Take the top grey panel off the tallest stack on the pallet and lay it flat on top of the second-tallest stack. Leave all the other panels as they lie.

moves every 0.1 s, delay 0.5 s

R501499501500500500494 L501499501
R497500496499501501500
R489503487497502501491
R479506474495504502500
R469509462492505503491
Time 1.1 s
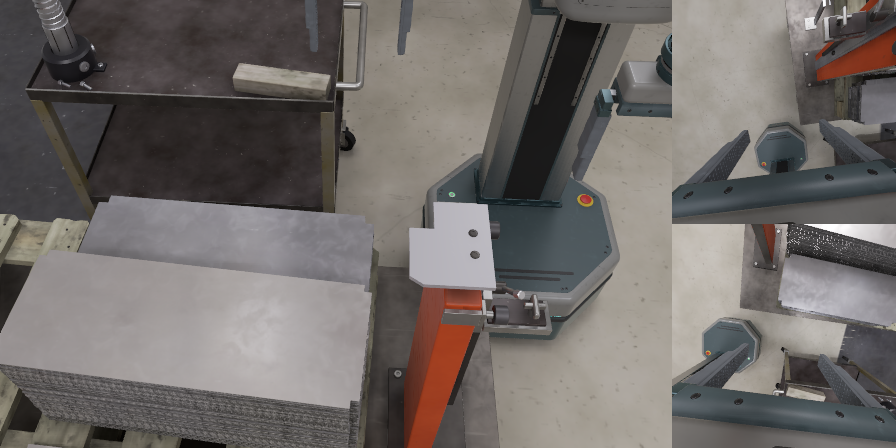C553 R510665461500600500400500507128e471632528 L601666393500600500400500507128e682611415

R462511452491506505500
R459512446490507505491
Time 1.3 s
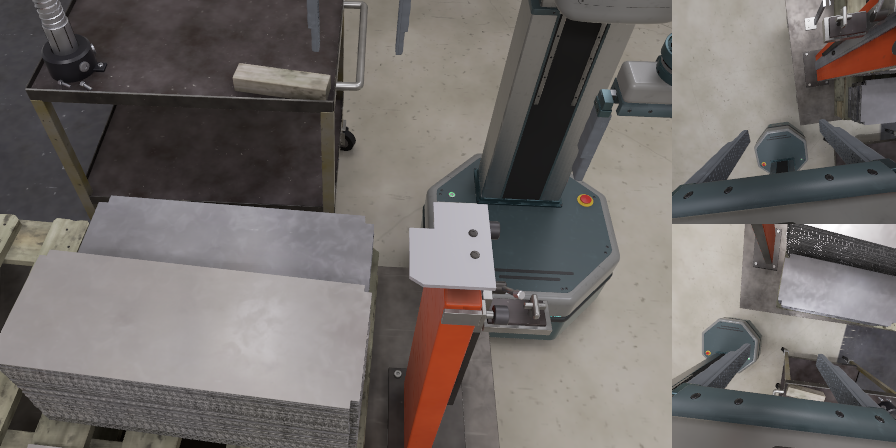C553 R510665461500600500400500507122e471632528 L601666393500600500400500507128e682611415

R458513442490507505500
R458515440490507505492
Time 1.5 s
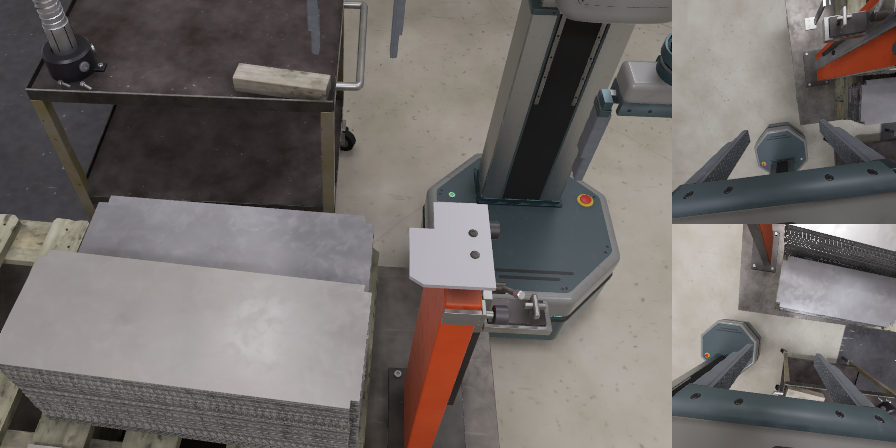C553 R507666458499600498400499508113e471632528 L601666393500600500400500507128e682611415

R459515438490507506500
R461515437490507506492
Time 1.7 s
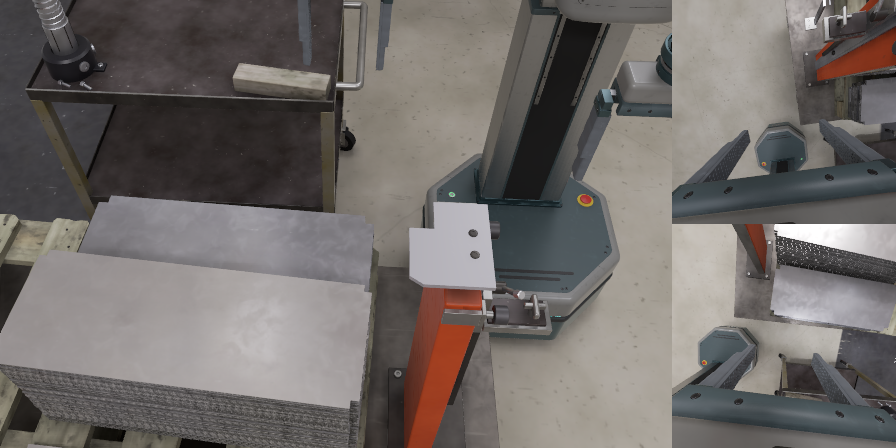C553 R501668450497600493401498512104e471633526 L601666393500600500400500507128e682611415

R462514436490507506500
R463515437490507505491
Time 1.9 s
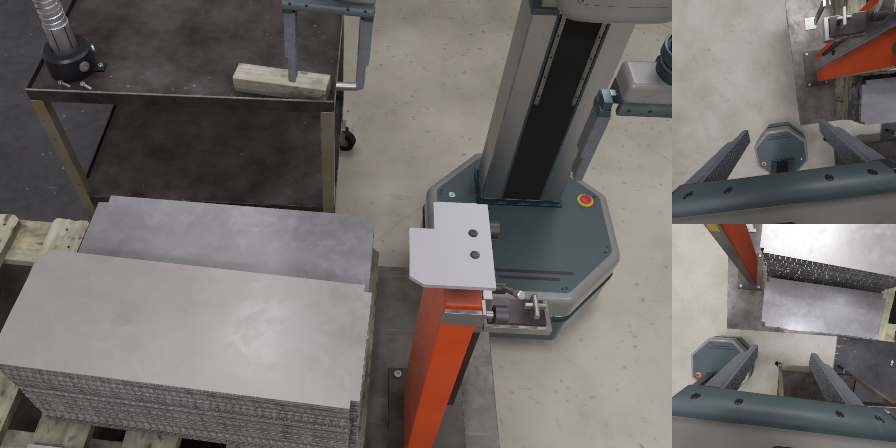C553 R494670441495599489401497516095e471636522 L601666393500600500400500507128e682611415

R464516437490507505500
R464516437490507505492
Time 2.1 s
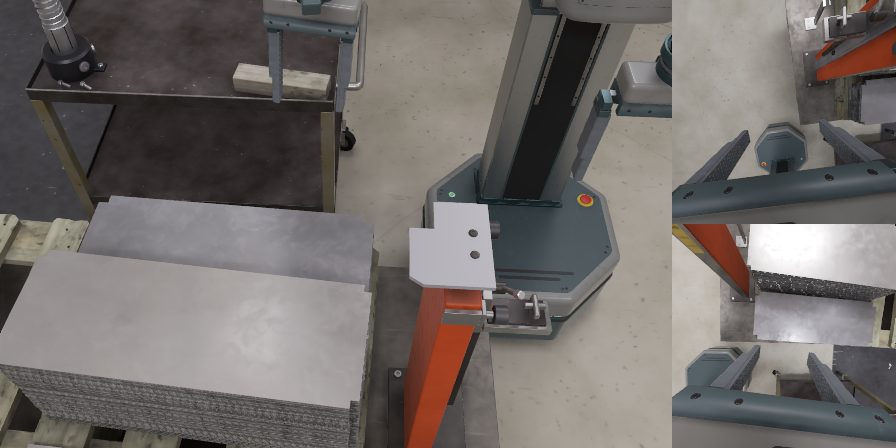C553 R487673431492598484402495520087e471640517 L601666393500600500400500507128e682611415

R465516436490507506500
R466516436490507506491
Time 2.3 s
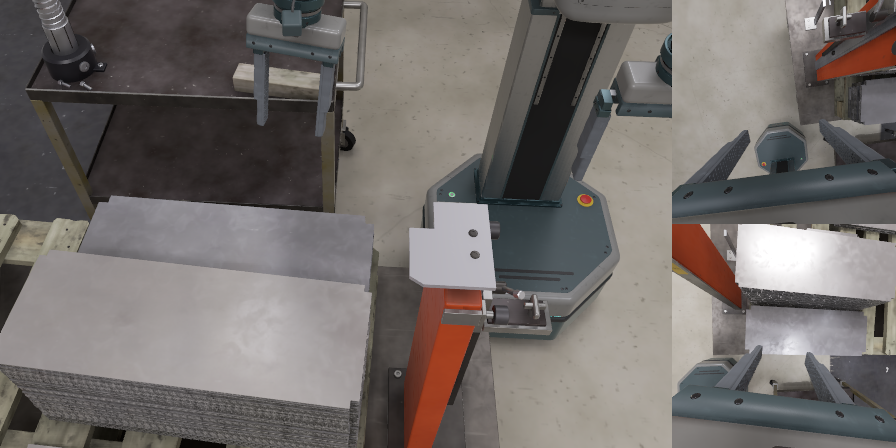C553 R481675421489597480403494524079e472645510 L601666393500600500400500507128e682611415

R466517436490507506500
R466517436490507506491
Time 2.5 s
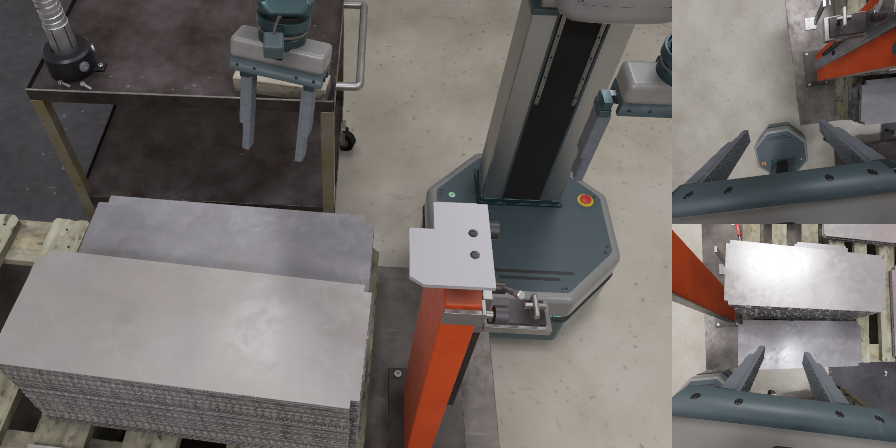C553 R475678411486596475404493528070e474649504 L601666393500600500400500507128e682611415

R467517435489507506500
R467517435489507506496
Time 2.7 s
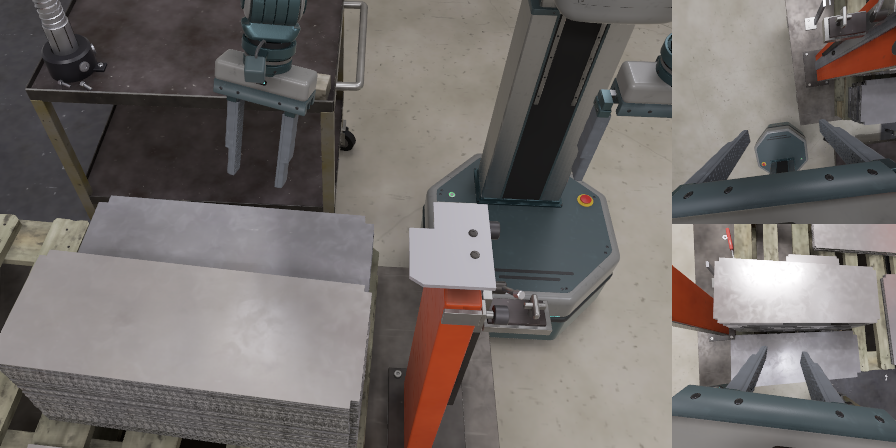C553 R469681400483594471405493532062e476652497 L601666393500600500400500507128e682611415

R468518435488507506500
R469520436488508506500
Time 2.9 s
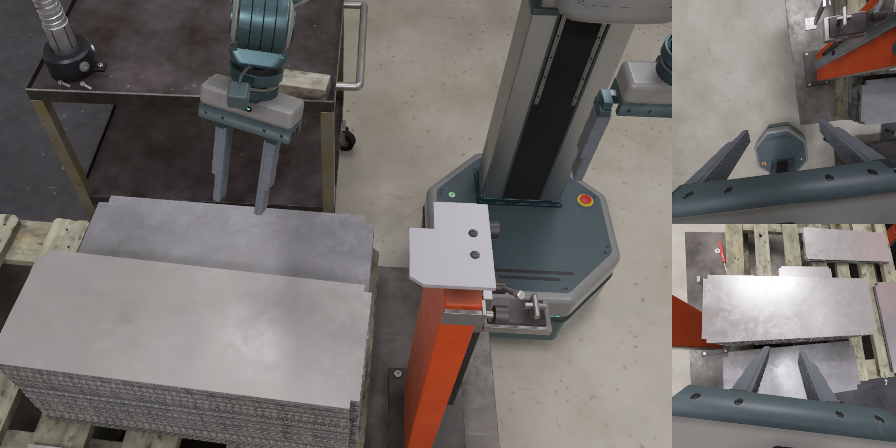C553 R463684390480592468407492536053e478655491 L601666393500600500400500507128e682611415

R471522436488509507500
R473524436487509507500e536501450
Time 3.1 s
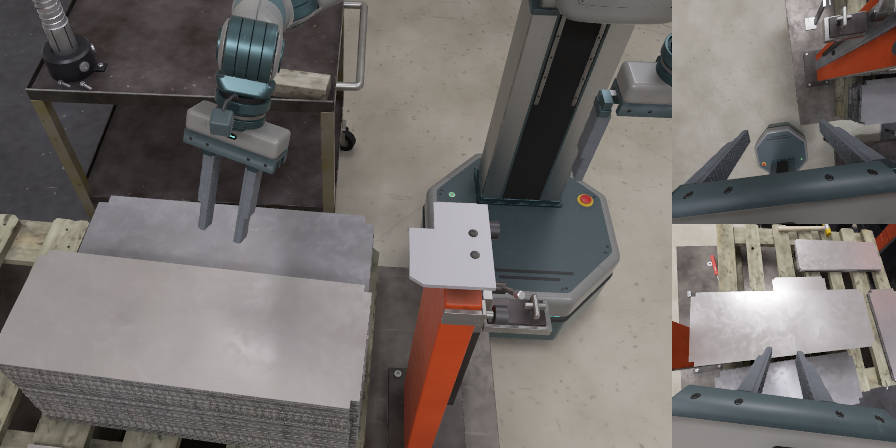C553 R459687382477591465408492539044e480656487 L601666393500600500400500507128e682611415

R477524441486509508500e534497452
R481523450486509508500e532498459
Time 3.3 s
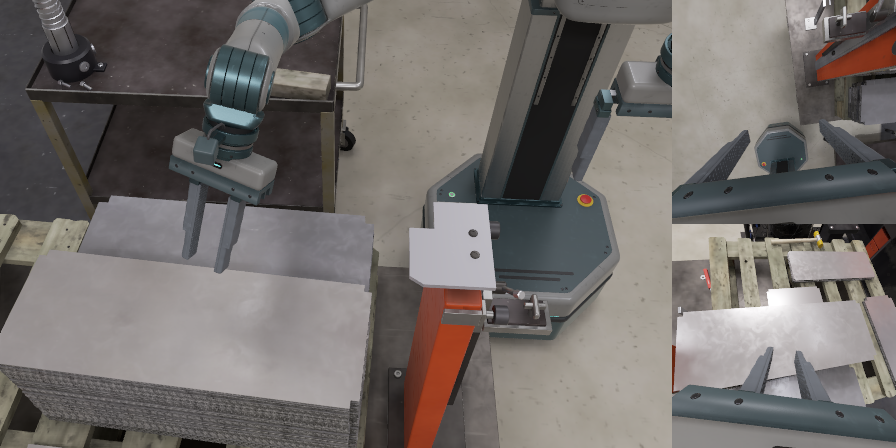C553 R452691369472587460410492544040e485658476 L601666393500600500400500507128e682610415

R487519463488508507500e528500468
R492514475490507505500e522501476
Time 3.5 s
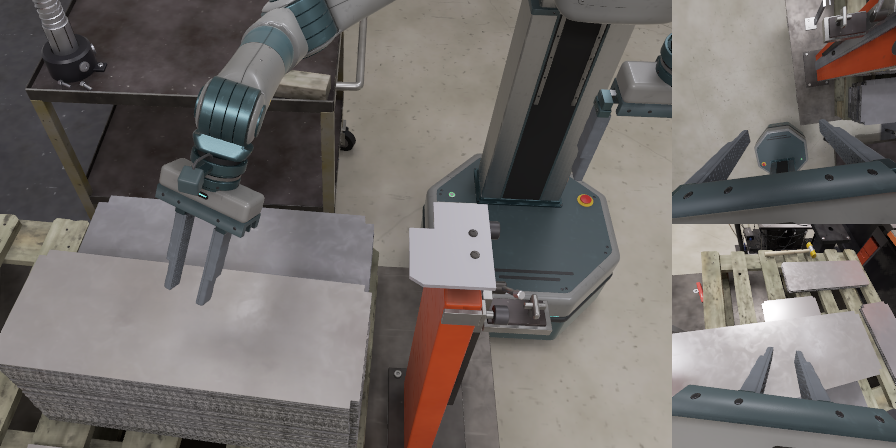C553 R447694358468584456413492548040e490659468 L601666393500600500400500507128e682610415

R496508486e516500485
R499503494496503502500
